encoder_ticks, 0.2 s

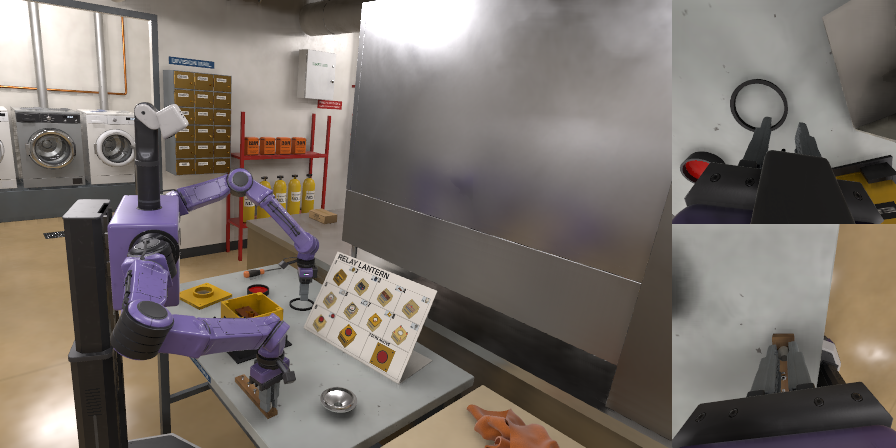R joints 102 96 53 125 -82 -83 -64, 346 -390 30, 0 0 -100, -86 -51 0, 15. L joints 115 9 27 77 -24 -57 39, 576 147 65, 0 0 -100, -16 -99 0, 36. Torso joints 743. Base. Camera 148 -1345 809, 33 90 -28, 95 -32 8
3209,3137,2646,3474,1111,1104,1317,15,3360,2146,2357,2925,1780,1404,2487,36,743,0,0,2048

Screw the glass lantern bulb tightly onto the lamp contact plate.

3212,3142,2652,3479,1118,1092,1319,10,3360,2146,2356,2925,1780,1404,2487,36,743,0,0,2048
